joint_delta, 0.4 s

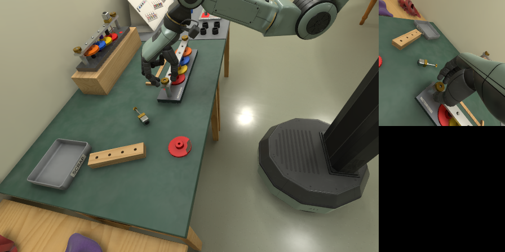R joints -14 23 93 3 -79 -5, 692 183 920, 1 -1 -100, 94 33 0, 35, tips 19 29 149, 31 84 150, 8 83 150, -13 48 80. Torso joints 678. Base. Camera 448 663 1310, 24 -58 -78, -97 -20 -15

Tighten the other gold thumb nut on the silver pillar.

R564554412722444145500t500500500i500501500m500500500r500500499 B500500500
